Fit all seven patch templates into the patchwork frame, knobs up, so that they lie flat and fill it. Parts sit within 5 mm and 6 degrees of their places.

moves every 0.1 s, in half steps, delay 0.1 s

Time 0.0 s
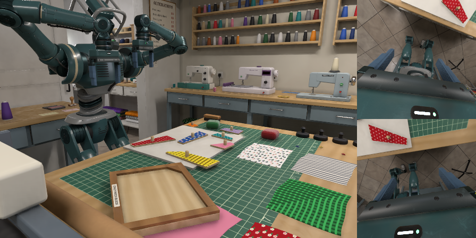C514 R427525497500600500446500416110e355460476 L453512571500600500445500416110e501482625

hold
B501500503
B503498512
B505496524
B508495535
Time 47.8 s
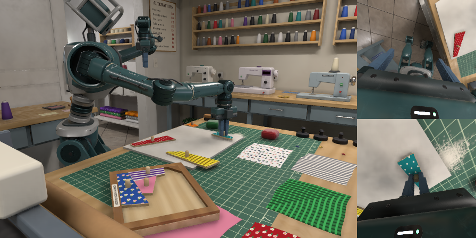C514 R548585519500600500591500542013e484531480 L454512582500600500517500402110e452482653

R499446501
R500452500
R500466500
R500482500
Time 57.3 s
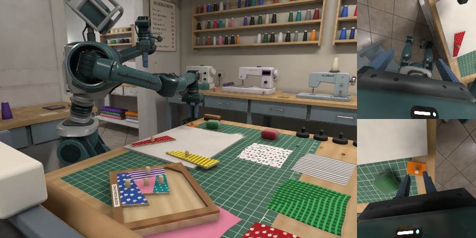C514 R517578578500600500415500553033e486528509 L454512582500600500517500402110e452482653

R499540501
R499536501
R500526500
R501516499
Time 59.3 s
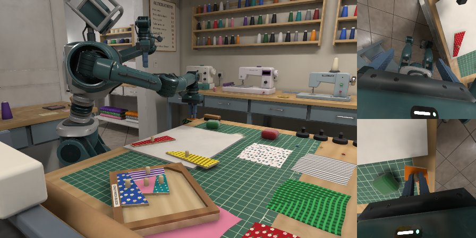C514 R517578578500600500415500553013e486528509 L454512582500600500517500402110e452482653

R500482500
hold
hold
hold
R499484490500498500500
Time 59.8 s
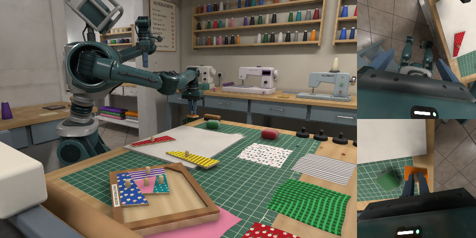C514 R517575578500600500415500553013e487526509 L454512582500600500517500402110e452482653

R496468474500496500500
R491466439500492500500
R484474404499488501500
R480486384500486503500e492510386
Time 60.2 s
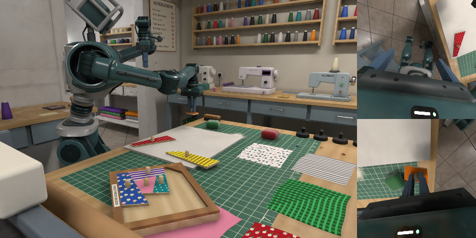C514 R516569568501600500413501549013e488524502 L454512582500600500517500402110e452482653

R479496377499484501500e481514383
R477502375499482501500
R477500375499482501500
R479502377499480501500
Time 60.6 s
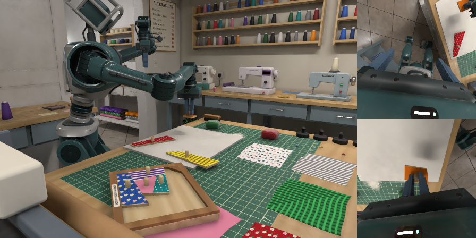C514 R511567542501600500408501538013e484526476 L454512582500600500517500402110e452482653

R479502377499478501500
R480502376499478501500
R479500377500480503500
R479500377500478500500
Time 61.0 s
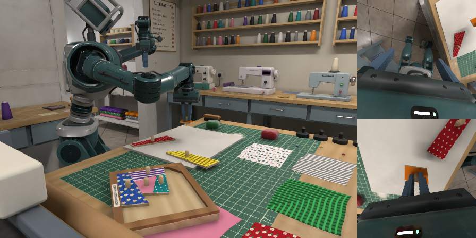C514 R507568515500600500403500523013e472524452 L454512582500600500517500402110e452482653

R479500377500478500500
R480500378499478501500
R480500378499478501500
R480502378500478500500
